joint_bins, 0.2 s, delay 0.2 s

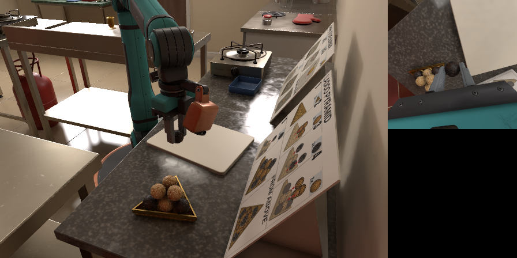R joints -6 -13 112 0 81 -31, 522 49 119, -1 1 -100, -59 80 1, 34. Camera 1147 -57 528, -82 20 -53, 25 97 -2

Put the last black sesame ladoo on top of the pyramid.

134 138 119 128 127 122 70
